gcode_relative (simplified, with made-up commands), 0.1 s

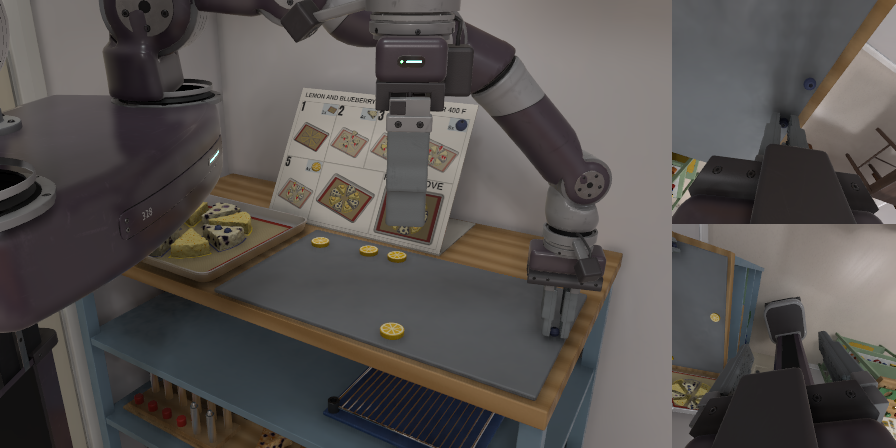R 349 -34 325, 0 0 -100, 0 -100 0, 94. L 574 260 25, 0 0 -100, 99 -16 0, 14. Base. Camera 342 -503 480, -10 92 -37, 99 11 -1

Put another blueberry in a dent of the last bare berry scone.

T2 G91 G1 X0.0 Y0.0 Z7.0 A0.0 B0.0 C0.0 S11.8
